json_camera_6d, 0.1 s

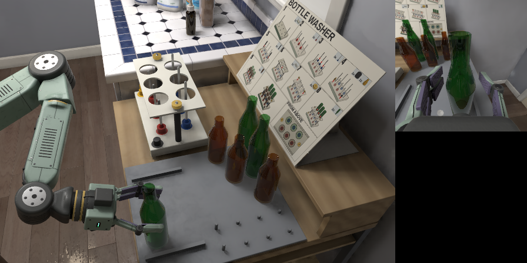R -95 176 728, 94 13 32, 14 71 -69, 77. Base. Camera 1582, 1 -71 -70
{"arm": {"position": [-0.095, 0.176, 0.728], "rotation": [0.319, -0.696, -0.644, 0.141, 0.706, -0.694], "gripper": 0.077}, "base": [0.000, 0.000, 0.000]}

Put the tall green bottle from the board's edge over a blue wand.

{"arm": {"position": [-0.096, 0.208, 0.759], "rotation": [0.184, -0.715, -0.675, 0.142, 0.699, -0.701], "gripper": 0.077}, "base": [0.000, 0.000, 0.000]}
